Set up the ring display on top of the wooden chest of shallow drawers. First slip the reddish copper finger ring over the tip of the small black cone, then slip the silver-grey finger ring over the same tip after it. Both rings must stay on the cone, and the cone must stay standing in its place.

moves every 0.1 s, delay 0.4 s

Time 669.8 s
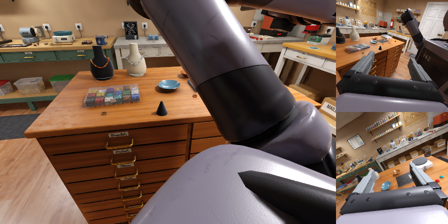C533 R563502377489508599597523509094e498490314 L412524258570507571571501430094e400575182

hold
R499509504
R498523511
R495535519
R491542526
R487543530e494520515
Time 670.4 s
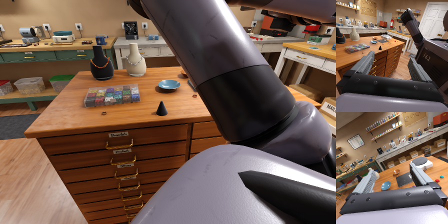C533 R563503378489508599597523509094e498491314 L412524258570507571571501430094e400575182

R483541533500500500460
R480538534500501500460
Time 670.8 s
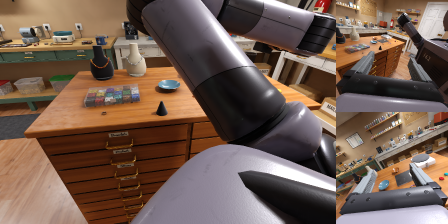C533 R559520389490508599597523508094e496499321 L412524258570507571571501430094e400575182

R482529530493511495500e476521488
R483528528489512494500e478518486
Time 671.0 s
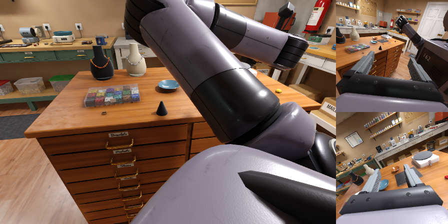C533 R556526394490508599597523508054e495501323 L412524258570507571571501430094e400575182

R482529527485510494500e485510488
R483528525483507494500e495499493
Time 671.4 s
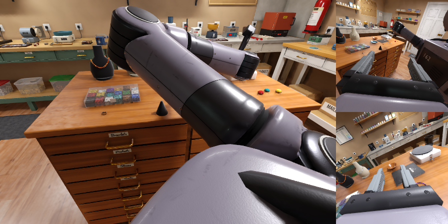C533 R548540408501515599598518496046e487512322 L412524258570507571571501430094e400575182

R486524515480498497500
R488523513481497498500
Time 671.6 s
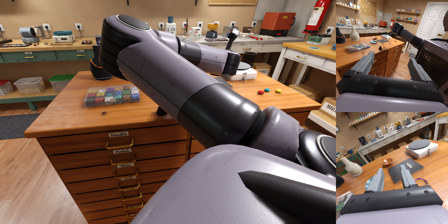C533 R543549415510530595598511486046e484514319 L412524258570507571571501430094e400575182

R490522511482496499500
R491522508482494500500
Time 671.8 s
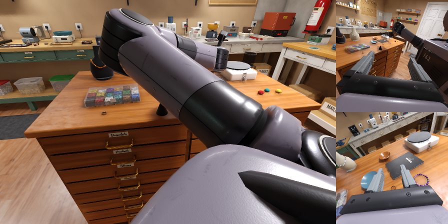C533 R540555419511543590599506485046e486510320 L412524258570507571571501430094e400575182

R492521506481493500500
R494521504481493500500
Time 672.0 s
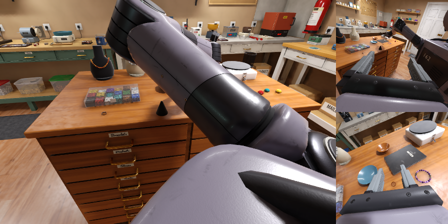C533 R537560422510555583599502486046e491505322 L412524258570507571571501430094e400575182

R496522502481494500500
R497522500481494500500
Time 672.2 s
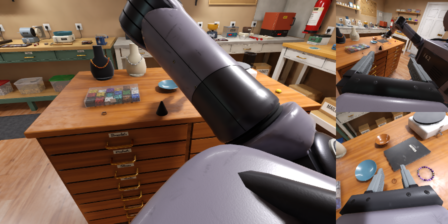C533 R536564424508563577599501488046e494503324 L412524258570507571571501430094e400575182

R497520499482493500500
R498514498487494501500
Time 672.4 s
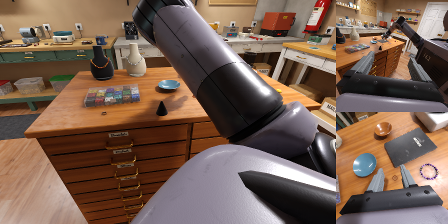C533 R534569425504576565600500495046e500504329 L412524258570507571571501430094e400575182

R500506499
hold
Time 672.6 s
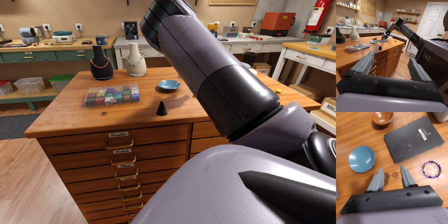C533 R533573426502582557600499498046e501506331 L412524258570507571571501430094e400575182

R500500500500500500500
hold
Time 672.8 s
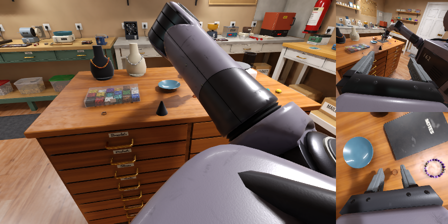C533 R533577425499590544600500504046e505511337 L412524258570507571571501430094e400575182

hold
R501506500
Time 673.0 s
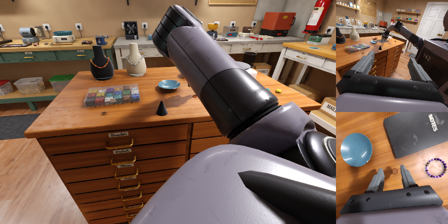C533 R533578425498590543600500504046e505512337 L412524258570507571571501430094e400575182

R502517502
R502525503
R502526502
R501522500
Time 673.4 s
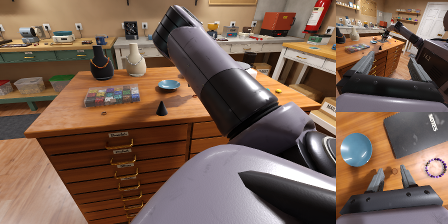C533 R533578425498590543600500504046e506512337 L412524258570507571571501430094e400575182

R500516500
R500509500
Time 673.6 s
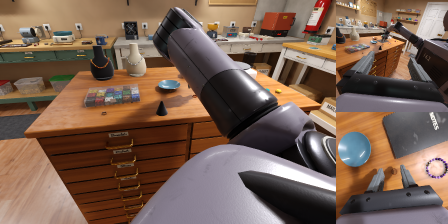C533 R534581425498590543600500504046e506513338 L412524258570507571571501430094e400575182

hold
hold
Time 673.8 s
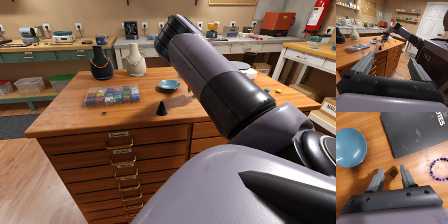C533 R534588426498590543600500504046e506517340 L412524258570507571571501430094e400575182

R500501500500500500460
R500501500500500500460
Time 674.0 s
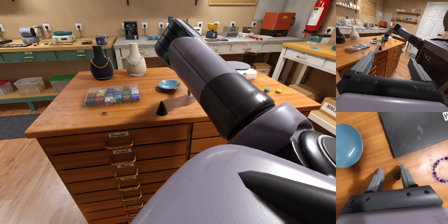C533 R534590426498590544600500504046e506517340 L412524258570507571571501430094e400575182

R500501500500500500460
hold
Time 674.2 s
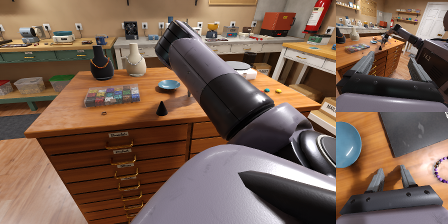C533 R534591426498590543600500504046e506518340 L412524258570507571571501430094e400575182

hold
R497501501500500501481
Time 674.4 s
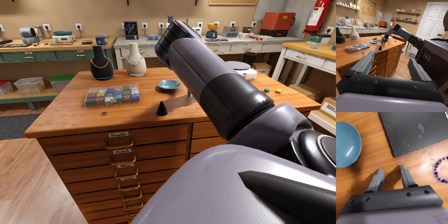C533 R534591426498590543600500504046e506518340 L412524258570507571571501430094e400575182

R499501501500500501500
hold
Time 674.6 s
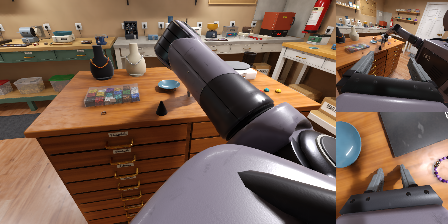C533 R534591426498590544600500504046e506518340 L412524258570507571571501430094e400575182

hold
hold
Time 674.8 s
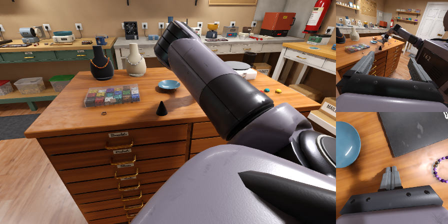C533 R534591426499590543600499504002e506518340 L412524258570507571571501430094e400575182

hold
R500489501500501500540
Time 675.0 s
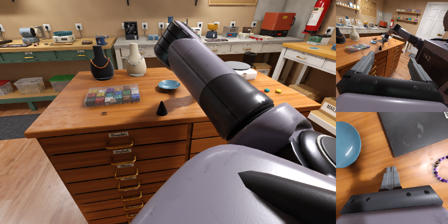C533 R534591426499590543600499504002e506518340 L412524258570507571571501430094e400575182

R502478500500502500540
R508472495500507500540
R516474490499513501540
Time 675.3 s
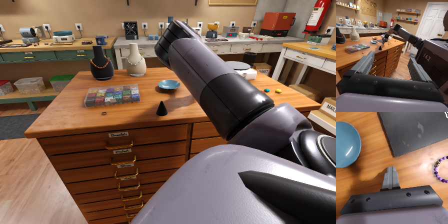C533 R534591426499590543600500504000e506518340 L412524258570507571571501430094e400575182

R522481485499516501518
R527488482499516500500
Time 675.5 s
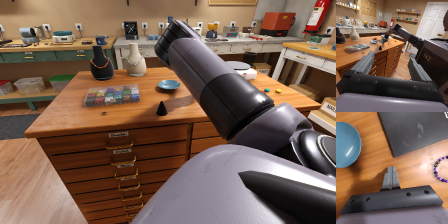C533 R534588426499590543600500503000e506516339 L412524258570507571571501430094e400575181

R530495481499515500500
R529500481499515500500
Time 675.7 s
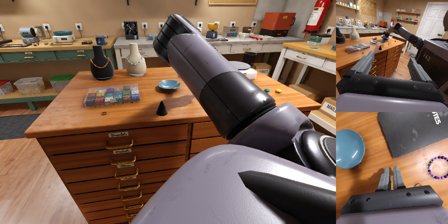C533 R537582424502590543600500496040e505513338 L412524258570507571571501430094e400575182

R524506484500514500500
R517509488500511500500
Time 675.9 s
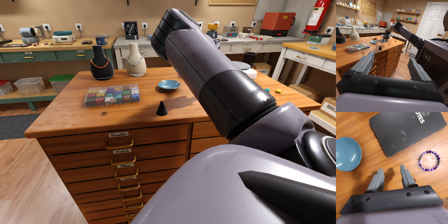C533 R540579422505590543599501487046e504512337 L412524258570507571571501430094e400575182

R509507494
R503503498499502499500
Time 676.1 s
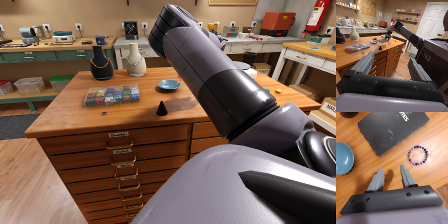C533 R548578417511591541596501473046e503511336 L412524258570507571571501430094e400575182

hold
hold
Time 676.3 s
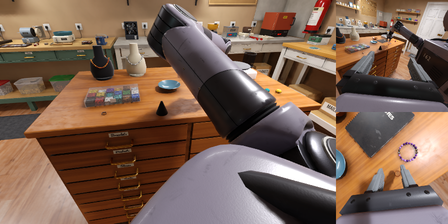C533 R553579413515591540593501463046e503512336 L412524258570507571571501430094e400575182

R499509500
R498517500
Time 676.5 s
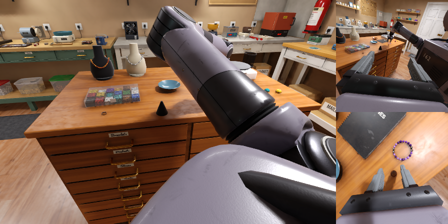C533 R554580412516591539592501460046e503512336 L412524258570507571571501430094e400575182

R499521499
R499520499
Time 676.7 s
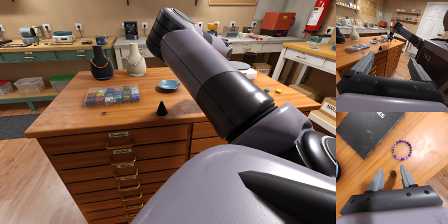C533 R555580412517591538592500460046e502512336 L412524258570507571571501430094e400575182

R499515500
R500510501
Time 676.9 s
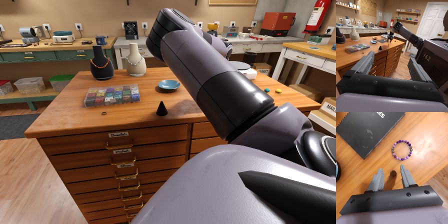C533 R554582412517591539592500460046e502513336 L412524258570507571571501430094e400575182

R500506500
hold
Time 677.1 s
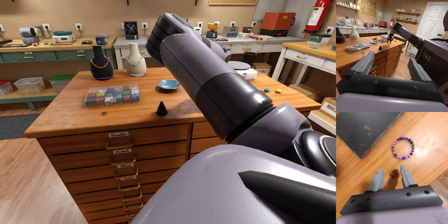C533 R554587412517591538592500460046e502516337 L412524258570507571571501430094e400575182

hold
R500501500500500501460
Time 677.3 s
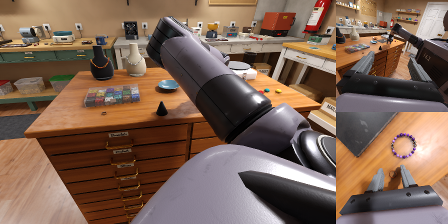C533 R554590412517591538592500460046e502517338 L412524258570507571571501430094e400575182

R500501500500500501460
R500501500500500500460
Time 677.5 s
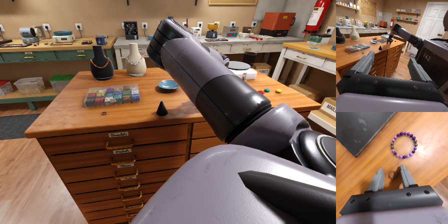C533 R554591412517591539592500460046e502517338 L412524258570507571571501430094e400575182

hold
R498501500500500500474
R499501500
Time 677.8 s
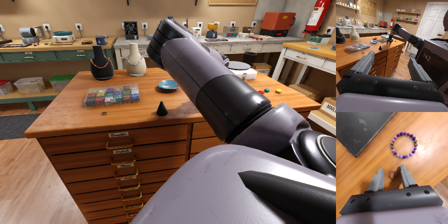C533 R554591412517591539592500460046e503517338 L412524258570507571571501430094e400575182

hold
hold
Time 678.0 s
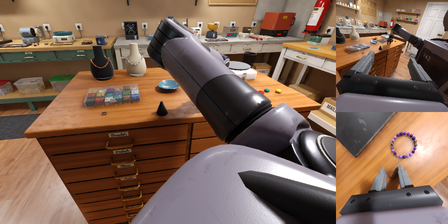C533 R554591412517591539592500460026e503517338 L412524258570507571571501430094e400575182

hold
hold
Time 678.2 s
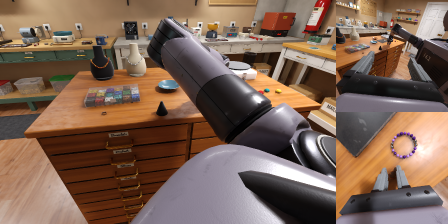C533 R554591412517591539592500460026e502517338 L412524258570507571571501430094e400575182

hold
R495487498
R488474496500499500500
R475468491500493500500
R464471488500488500500
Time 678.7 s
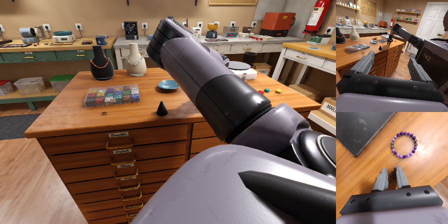C533 R554591412517591539592500460026e502517338 L412524258570507571571501430094e400575182

R458477486499484500500e484477473
R455483484499482500500
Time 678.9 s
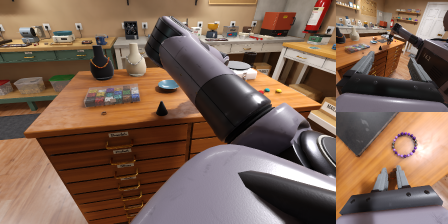C533 R552587411517591539592500460026e501516336 L412524258570507571571501430094e400575181

R453488483500481500500
R452491483500480500500
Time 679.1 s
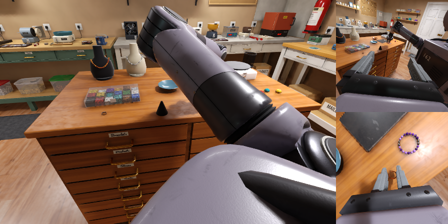C533 R546581409514591540594500467026e498512333 L412524258570507571571501430094e400575182

R451494483499481500500
R451496483499481500500
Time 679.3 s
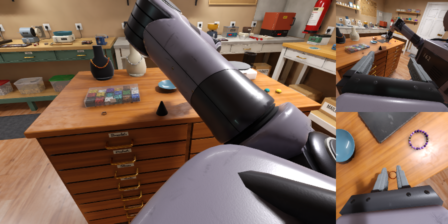C533 R534575405507591541598500482026e493505324 L412524258570507571571501430094e400575182

R451498483500481500500
R453500483500481500500
